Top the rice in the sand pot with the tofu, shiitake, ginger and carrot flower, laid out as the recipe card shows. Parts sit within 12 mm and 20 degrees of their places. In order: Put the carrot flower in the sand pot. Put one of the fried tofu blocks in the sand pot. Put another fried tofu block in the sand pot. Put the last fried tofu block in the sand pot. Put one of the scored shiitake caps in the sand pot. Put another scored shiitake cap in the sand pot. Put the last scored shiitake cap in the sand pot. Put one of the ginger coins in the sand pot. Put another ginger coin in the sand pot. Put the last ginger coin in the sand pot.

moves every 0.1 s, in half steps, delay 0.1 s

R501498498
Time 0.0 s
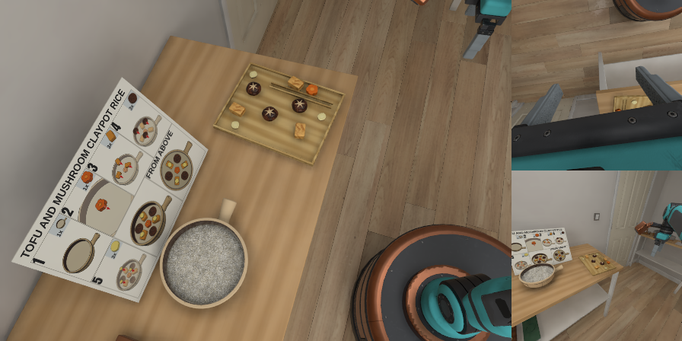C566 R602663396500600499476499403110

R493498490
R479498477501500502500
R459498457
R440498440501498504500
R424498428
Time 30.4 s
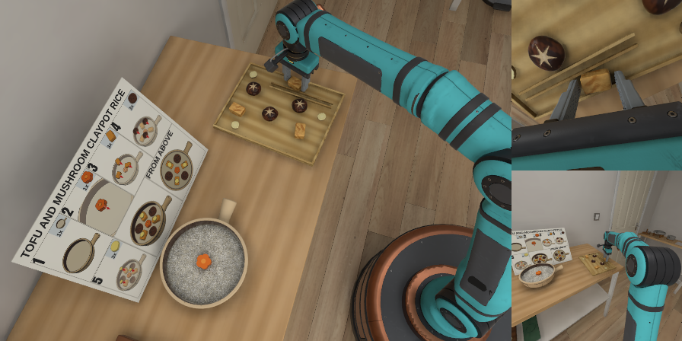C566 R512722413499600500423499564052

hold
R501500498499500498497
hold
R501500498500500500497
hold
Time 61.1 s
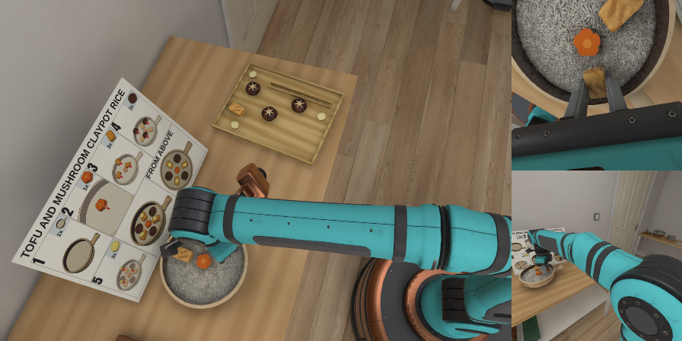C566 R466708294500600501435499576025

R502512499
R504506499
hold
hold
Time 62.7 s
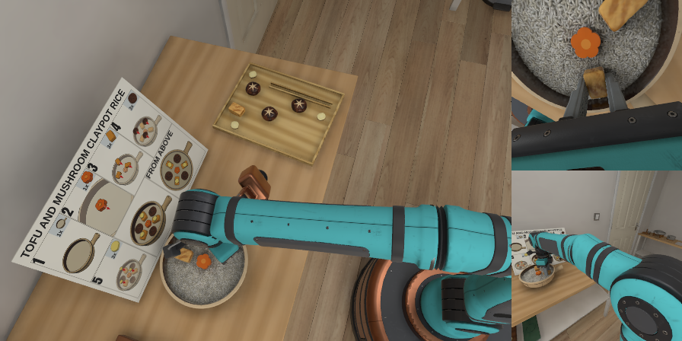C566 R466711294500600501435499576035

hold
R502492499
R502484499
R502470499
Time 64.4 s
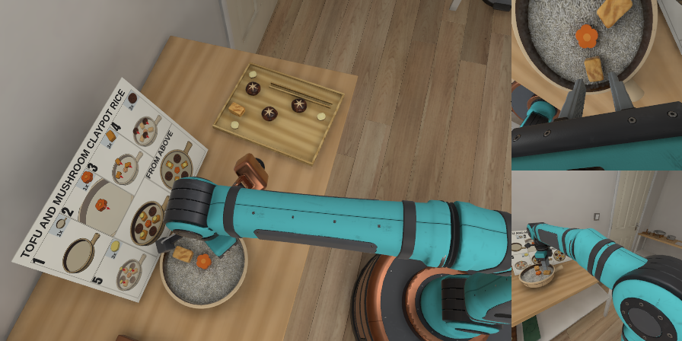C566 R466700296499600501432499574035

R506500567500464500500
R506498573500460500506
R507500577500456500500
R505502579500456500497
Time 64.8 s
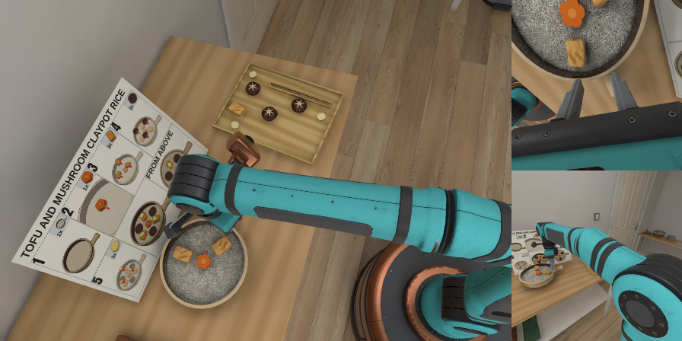C566 R466700307499600500419499558041

R506504581500456500500
R508504583500456500500
R508502583500456500500
R508500583502454501500
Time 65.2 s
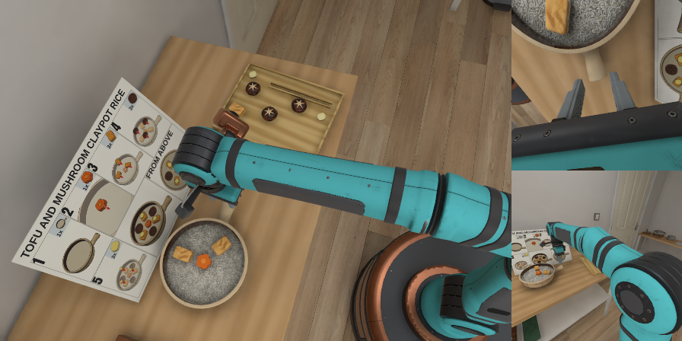C566 R467701320500600500407500536039

R505500584502456501500
R500500583502456501500
R500500583500456500500
R502502581500456500500
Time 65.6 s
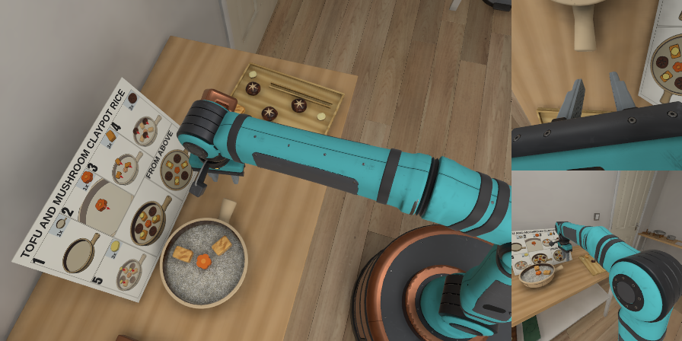C566 R468701334499600500401499511039

R504502582500456500500
R504504582501456502500
R505502584501454502500
R505500584502454499500
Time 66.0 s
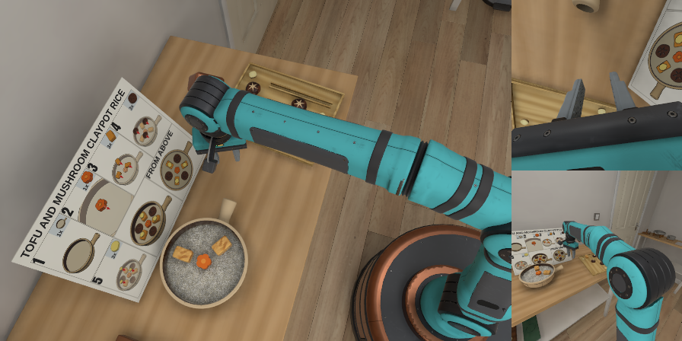C566 R468702347499600499401499486039

R503498584502456499500
R501500585502456499500
R501502585501456502500
R505500584501456502500
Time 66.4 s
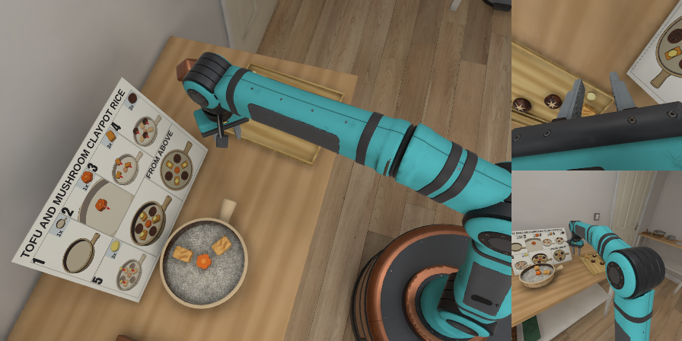C566 R468703363500600499409499459039

R506502581500456500500
R508502581500456500500
R507504579500456500500
R507504579500456500500
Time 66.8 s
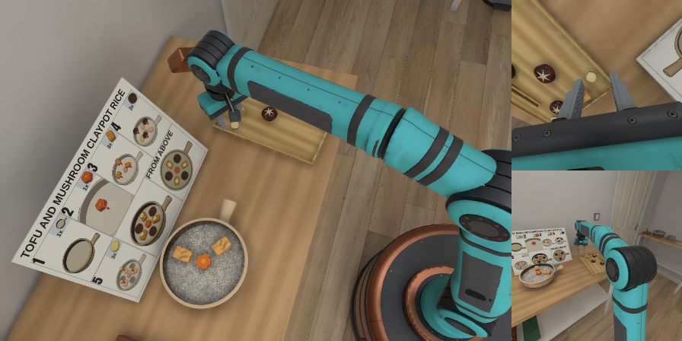C566 R469703375500600499420499440039

R506506575502456499500
R505514571502456499500
R505528561502464499500
R504542553501474502500
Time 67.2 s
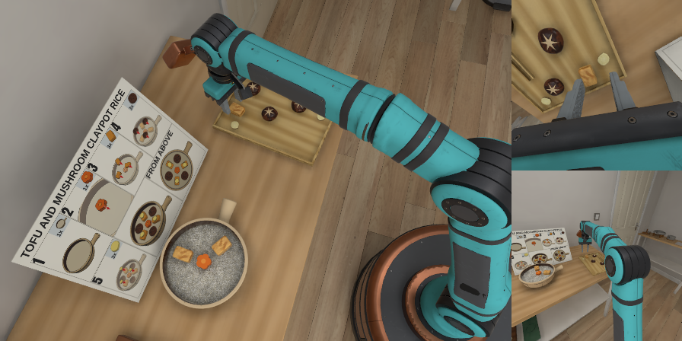C566 R469705387500600499438499422039

R504554536501484502500
R502558522
R504554507500498500500
R504548501
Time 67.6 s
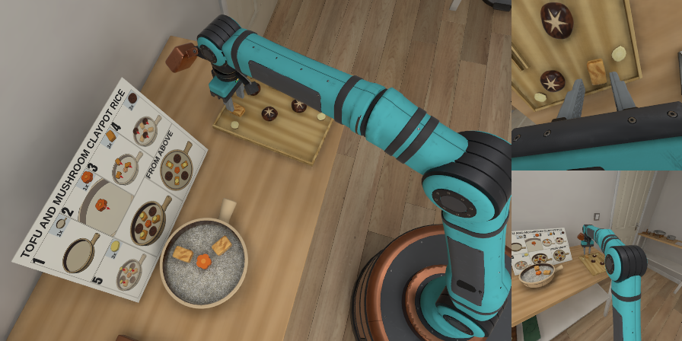C566 R470714393499600499445499416039

R503538497
R503528497
R501520496
R499514496
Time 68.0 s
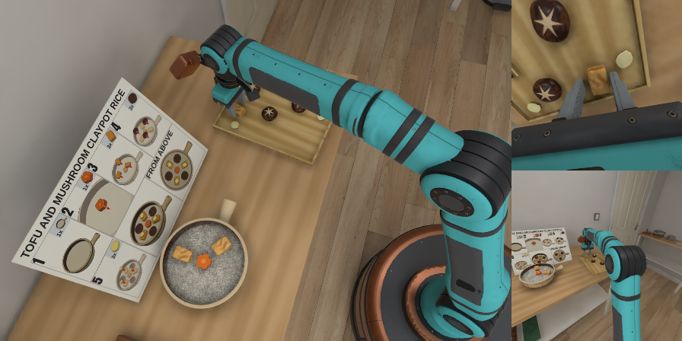C566 R470721393500600499445499416039

hold
hold
hold
R501498498
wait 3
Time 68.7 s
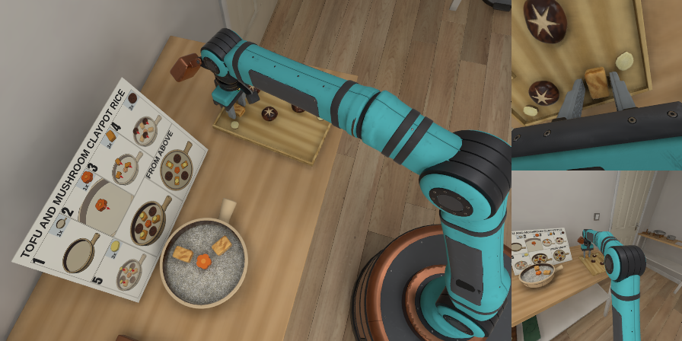C566 R470722393500600499445499417039

hold
R501496496
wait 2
R501496498500500500497
hold
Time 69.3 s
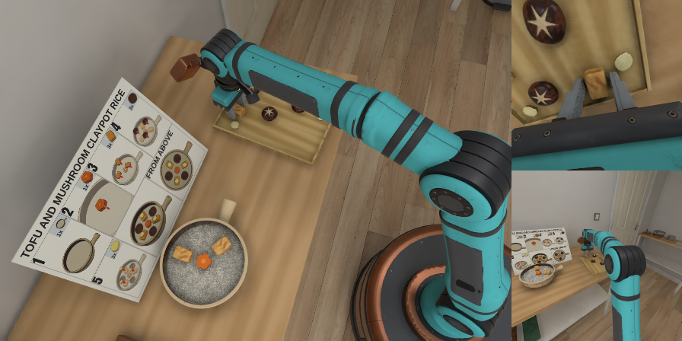C566 R470722393500600499445499417036

R501498498500500500497
hold
R501498498500500500497
hold
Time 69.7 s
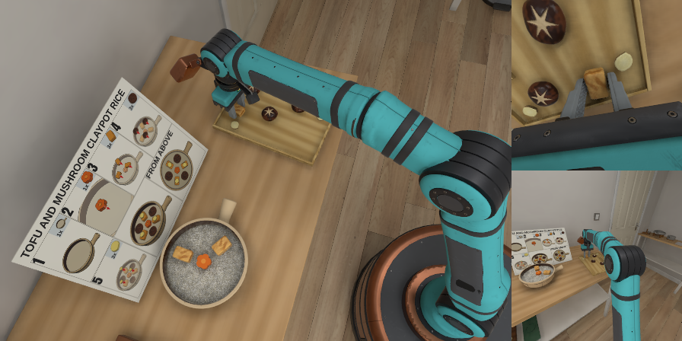C566 R470722393500600499445499417030

R501496498500500500497
hold
R501496498502500499497
hold
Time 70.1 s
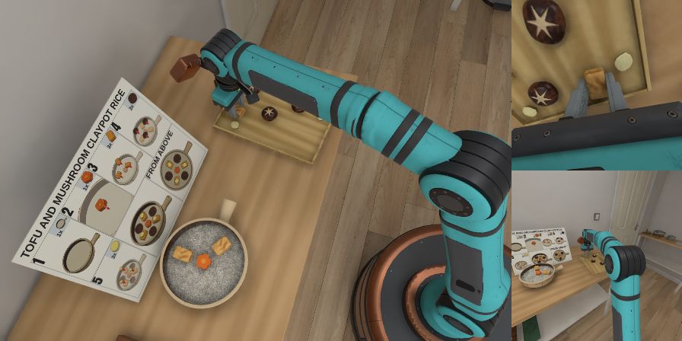C566 R470722393500600499445499417026

R501496498500500500497
hold
hold
R502498499501500502497
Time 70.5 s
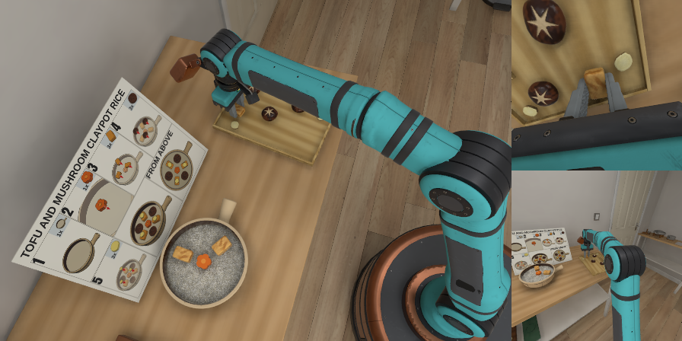C566 R470722393500600499445499417026

hold
hold
R501496498
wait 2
R501494498
R501492498
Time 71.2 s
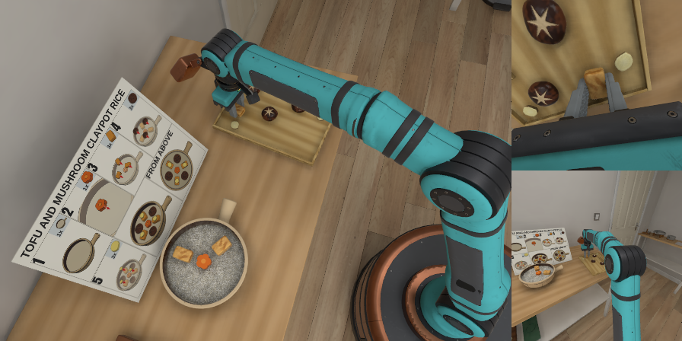C566 R470722393499600499445499417026

R501486498
R501482498
R500474500
R500464500
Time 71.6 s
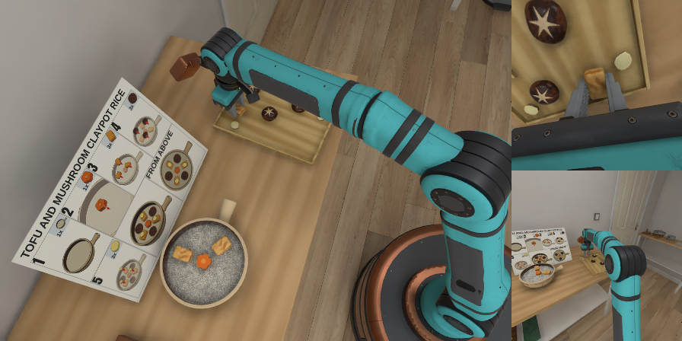C566 R470721393499600499445499417026

R499452498
R500440494
R500432484500502500500
R500428471500508500500
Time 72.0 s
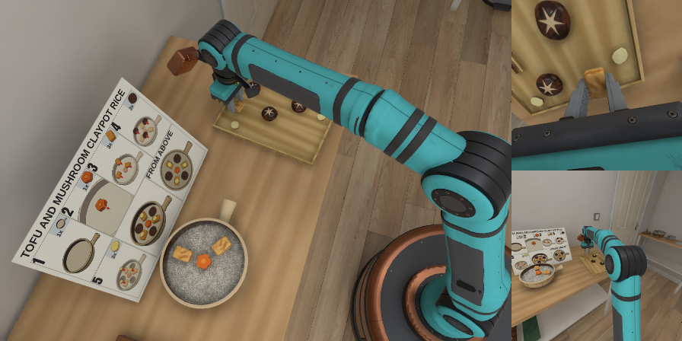C566 R470714393499600499445499417026

R501438460500520500500
R501452452502532499500
R500468446502542499500
R497478438499546498500
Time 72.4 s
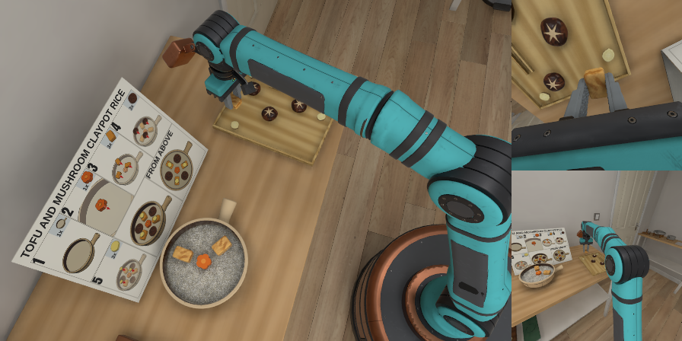C566 R469704387499600500436499423026

R498484432500548500500
R499484428500546500500
R500486425500546500500
R500488425500546500500
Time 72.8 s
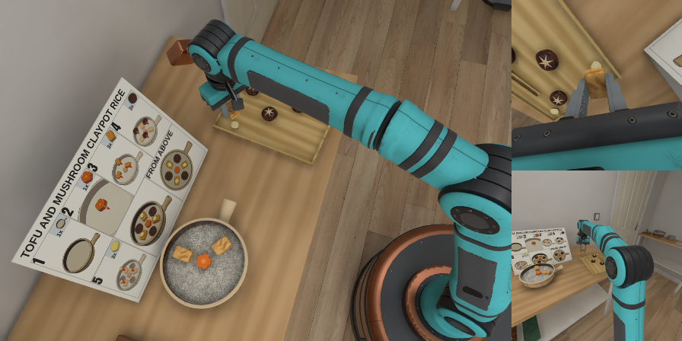C566 R469702378500600500420499440026

R501490423500546500500
R499490415500542500500
R497488399500530500500
R492488380500518500500
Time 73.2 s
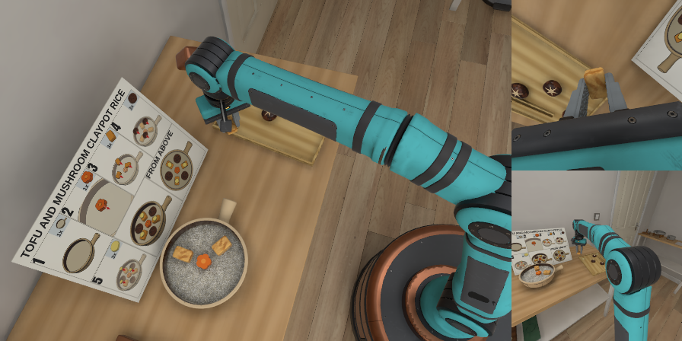C566 R469701366500600500407500463026

R488488368500510500500
R485490365500506500500
R486490367500506500500
R486492367498506501500
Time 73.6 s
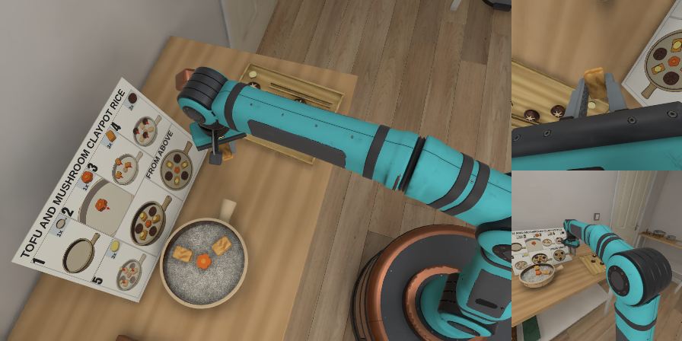C566 R467699346500600500404500471026

R487492363498506501500
R486492361
R486494359500504500500
R484494361500506500500
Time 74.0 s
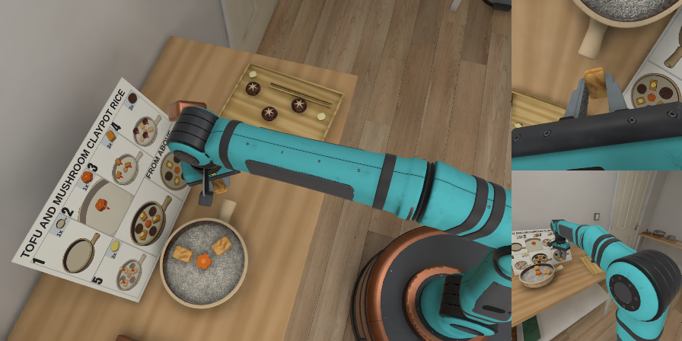C566 R464699325500600500403500475026

R483494364
R483496366498506501500
R485496365498506501500
R490496366498506501500
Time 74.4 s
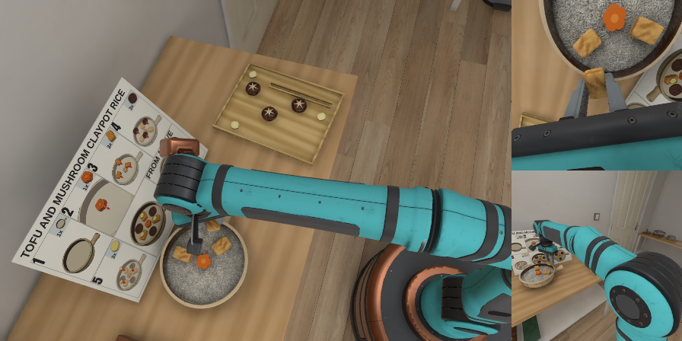C566 R461698303500600501403500477026

R489498370498506501500
R490504380
R490520405498504501500
R495538431
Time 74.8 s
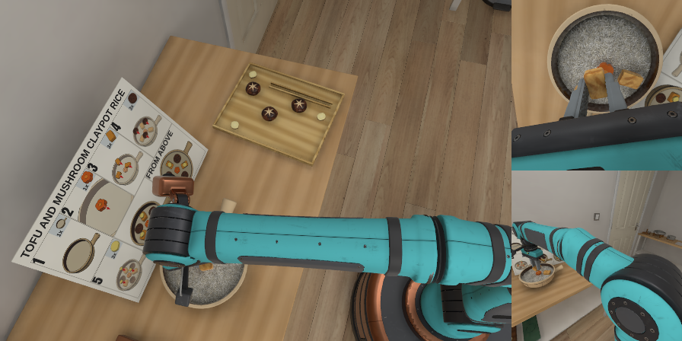C566 R459698282500600500402500481026

R499546461
R501546483
R503538495
R502532499
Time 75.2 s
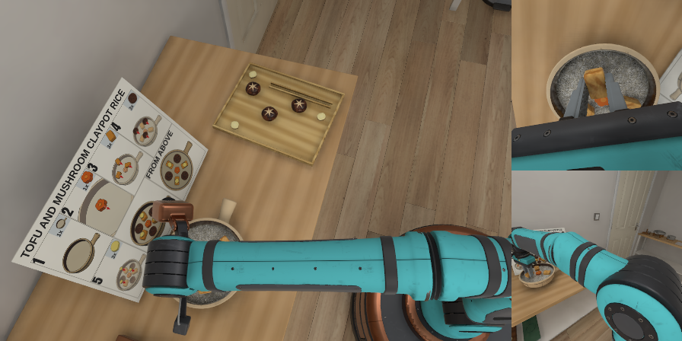C566 R458706273500600500402500482026

R502524499
R502518501
R502510501
R502506501
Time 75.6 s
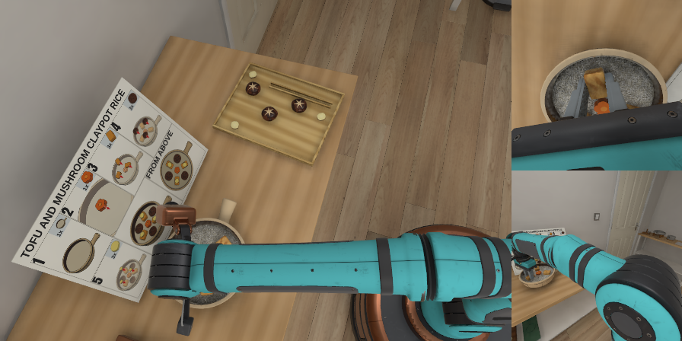C566 R458710272500600500402500482026

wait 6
R501498502
hold
hold
R502498501500500500510
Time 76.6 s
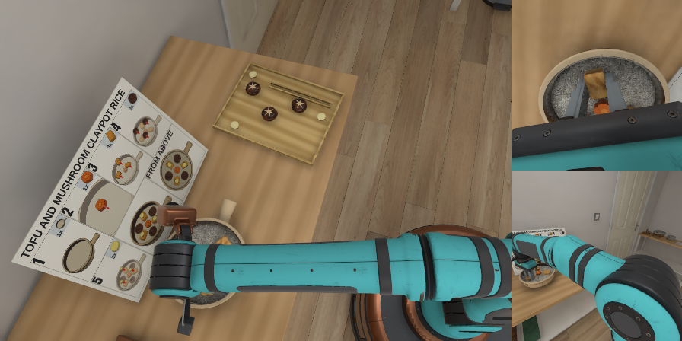C566 R458711273500600500402499482026

hold
hold
R502498501
R502494501
R503486503
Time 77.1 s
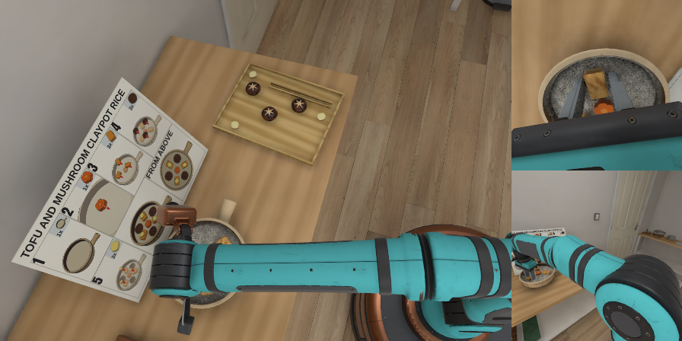C566 R458711273500600500402500482036

R503472503
R505458503
R504446501
R502442499
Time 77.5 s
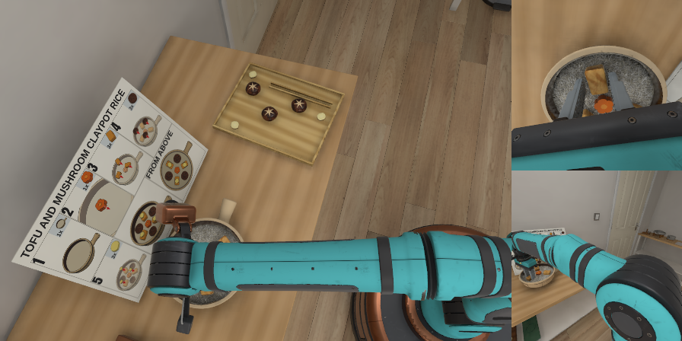C566 R458708273500600500402500482036

R500452500
R500468500
hold
hold
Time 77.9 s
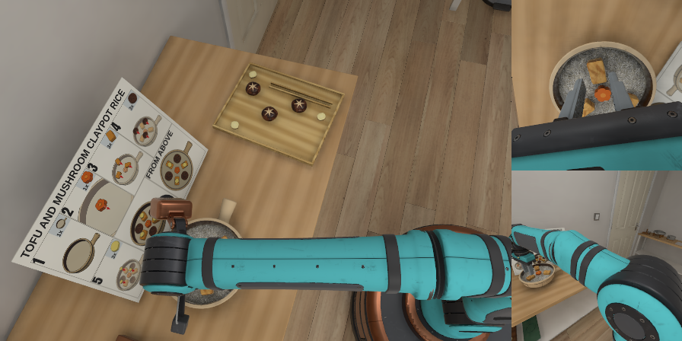C566 R458700273500600500402499482036

hold
hold
R509498516500502500500
R516498535
R529498560500504500500
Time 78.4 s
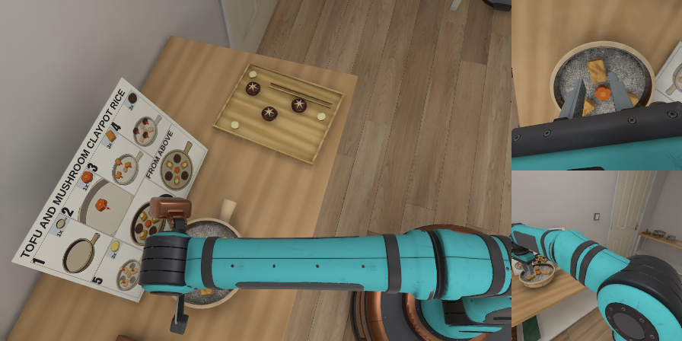C566 R458700274500600500402500482036

R538498579500506500520
R548500599500506500500
R554502612500506500500
R556504619500508500500
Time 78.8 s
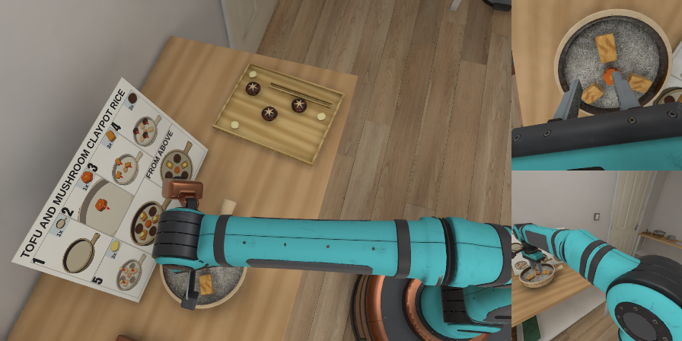C566 R463700284500600499401500485055

R556504619502508499500
R557504617502508501500
R559506616502508499500
R557502615502508499500
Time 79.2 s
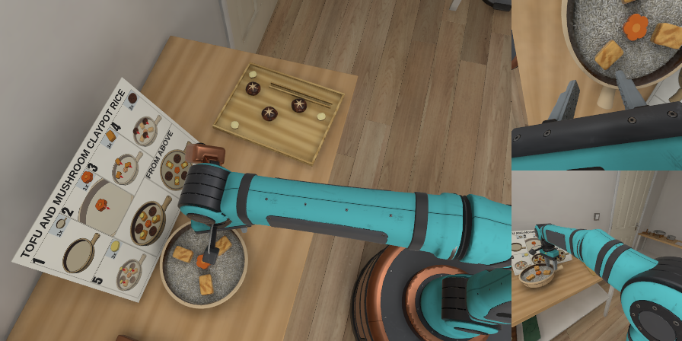C566 R472701303500600499401500489056

R553500616502508499500
R551500617502506499500
R552502619502506499500
R554502618502508499500
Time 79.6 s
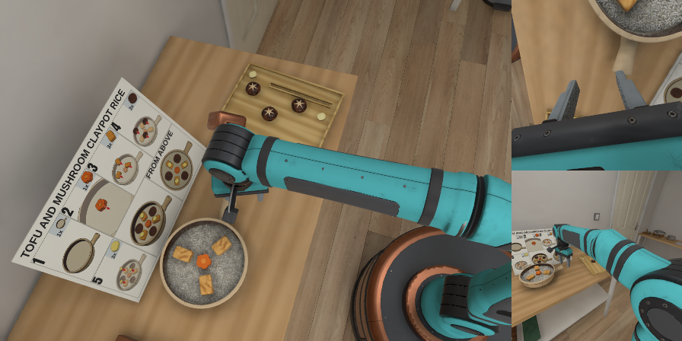C566 R481702322500600499400500493056

R555502616502508499500
R557500615502508499500
R557498615500508500500
R555496617500508500500
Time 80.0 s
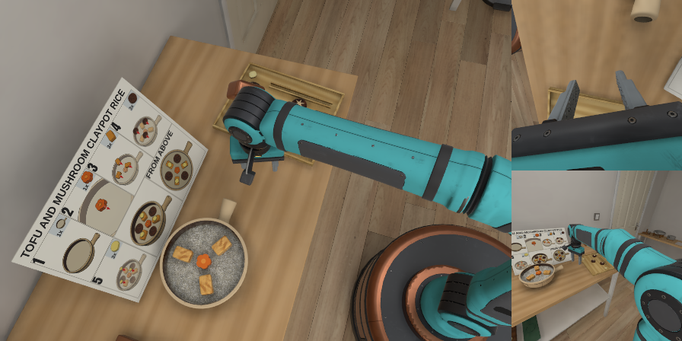C566 R489702341500600499400500497056

R554496620502508499500
R552498620502506499500
R554500618502506499500
R553502616502508499500
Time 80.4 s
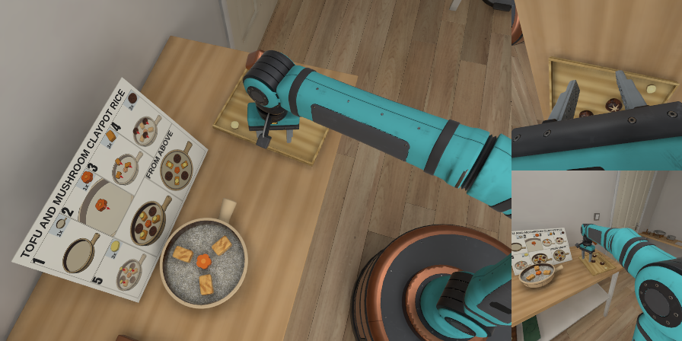C566 R498702360500600499400500501056

R553502616502508499500
R555506616502508499500
R556512613502508499500
R549530601
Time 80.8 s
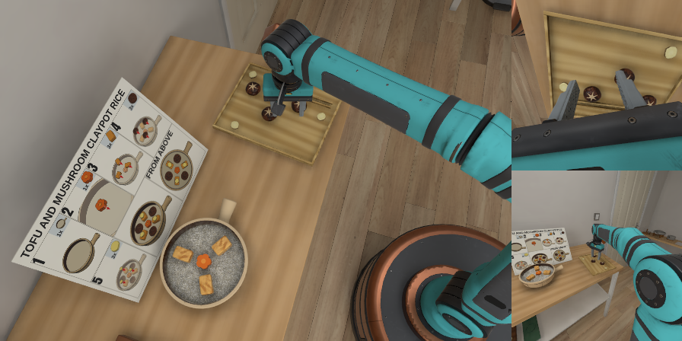C566 R507703379500600499400500506056

R539550581502504499500
R525566551
R514568527502502499500
R507560510
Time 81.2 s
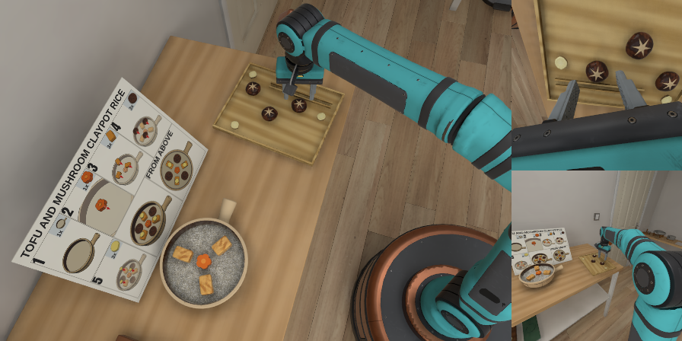C566 R514710394500600499400500508056

R501552504
R500540500
R499532498
R499522498
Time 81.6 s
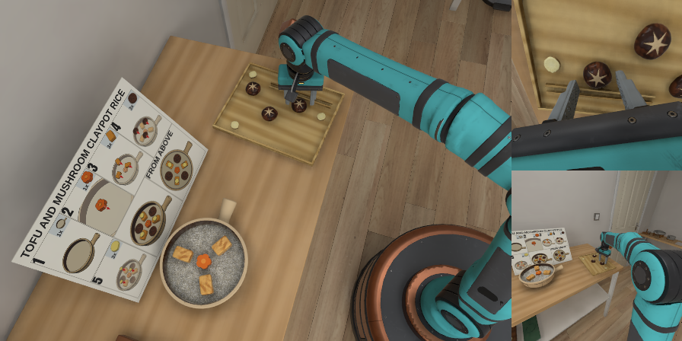C566 R514720395500600500400500509056

R500516500
hold
hold
hold
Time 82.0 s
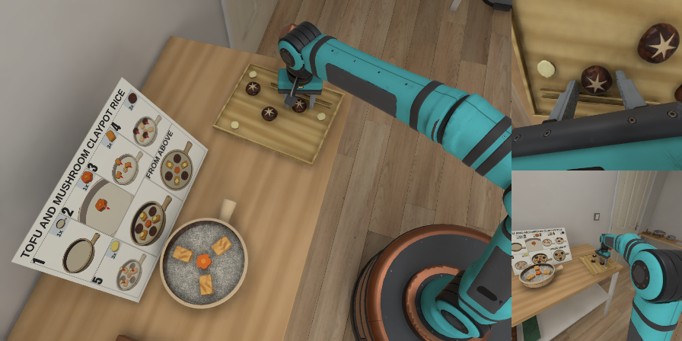C566 R514723396500600500400500509056

hold
hold
hold
R501496496
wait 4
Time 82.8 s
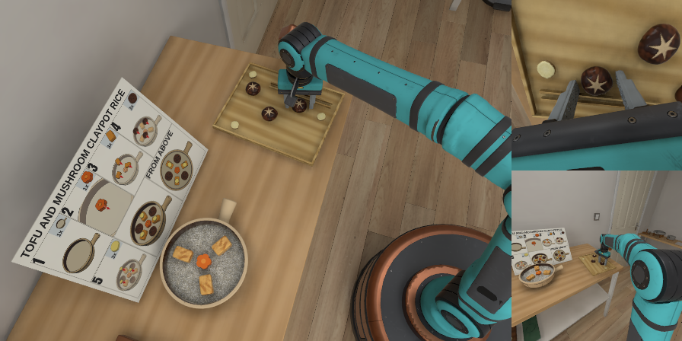C566 R514723395500600500400500509056

R501498498500500500497
hold
R501498498500500500497
hold
R501496498501500502497
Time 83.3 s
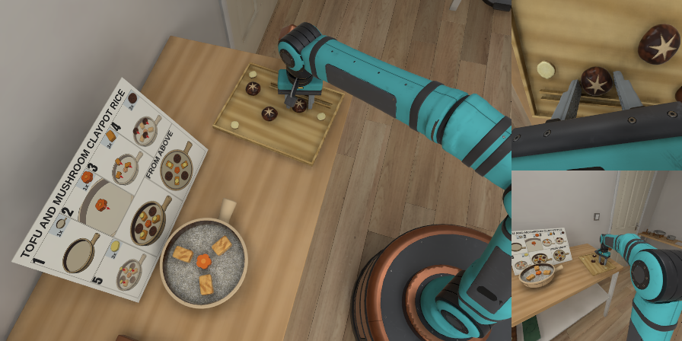C566 R514723395500600500400500509049

hold
R501496498500500500497
R501498498500500500500
R501498498500500500497
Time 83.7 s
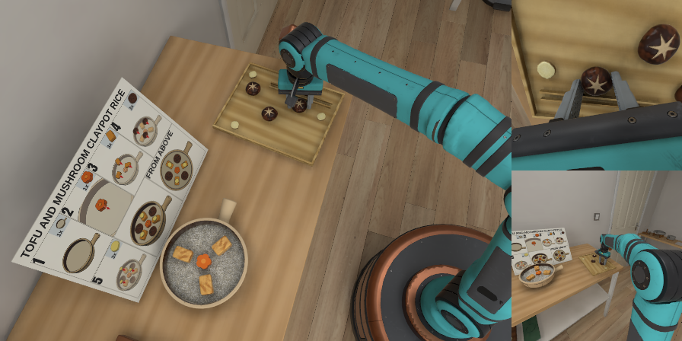C566 R514723395499600500400499509043

hold
R501496498500500500497
hold
R501496498500500500497
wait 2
R501494498
R499490498
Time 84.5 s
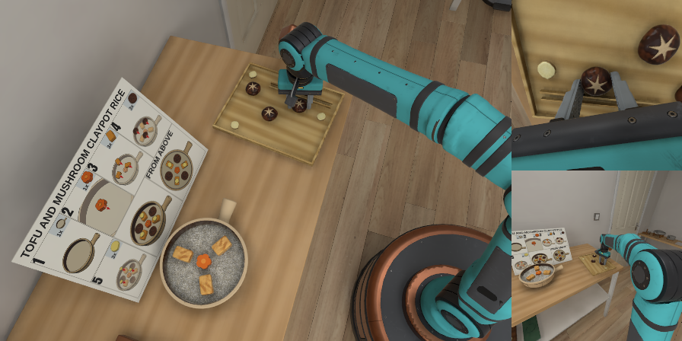C566 R514723395499600500400499509042

R499484498
R499480498
R501472498
R501464498
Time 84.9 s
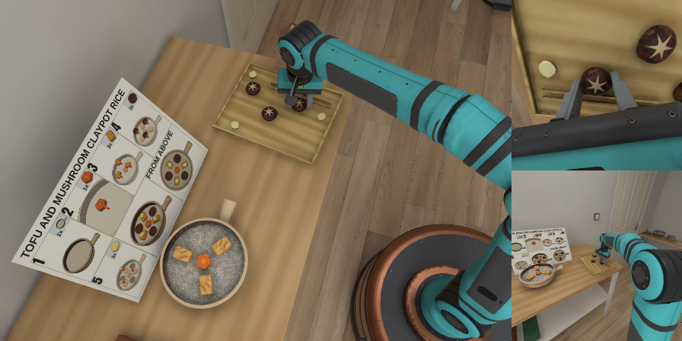C566 R514722395500600500400500509042

R501450496
R498440494
R493428483
R483422469
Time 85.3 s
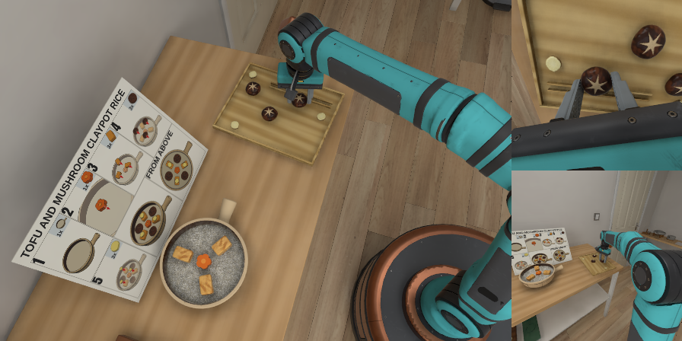C566 R514715395499600500400499509042

R467434441500496500500
R450450416500494500500
R438468397500494500500
R435476387500494500500
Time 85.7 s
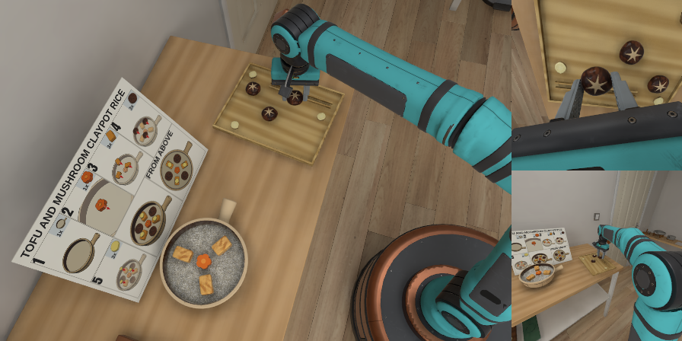C566 R508704386500600500400500507042

R435482385500494500500
R434486383500494500500
R431490384498494501500
R426492384498494501500
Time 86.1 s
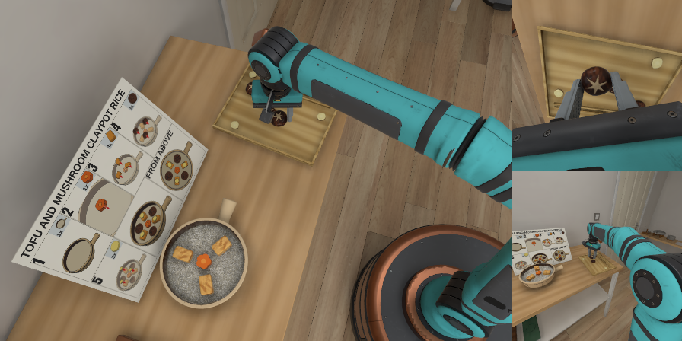C566 R498702370500600501400500504042

R426490384499494502500
R426490384501494502500
R432488382501494502500
R433488379498494501500
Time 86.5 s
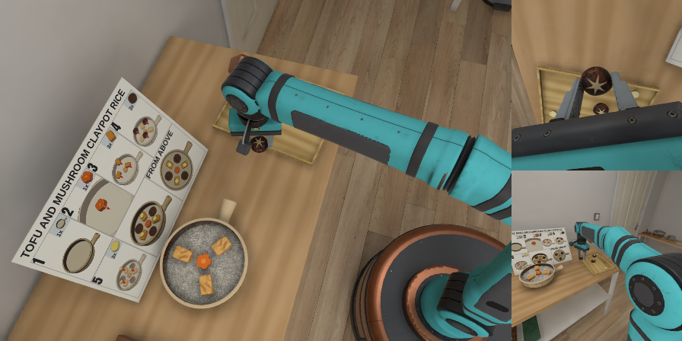C566 R486700352500600500400500501042

R432490382498494501500
R428492383498494501500
R426494384498494501500
R428494381498492501500
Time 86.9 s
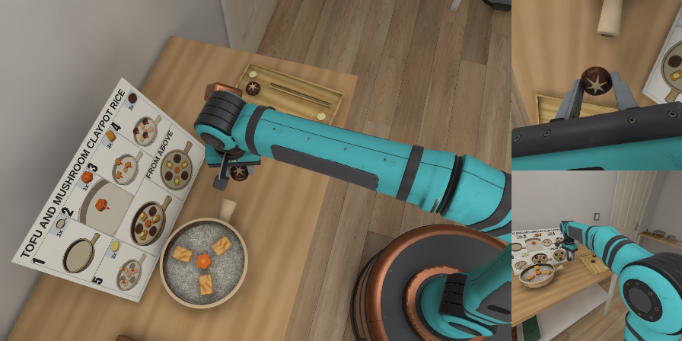C566 R475699333500600500400500497042

R429492381
R430490382499494502500
R433494392501494502500
R440504405500494500500
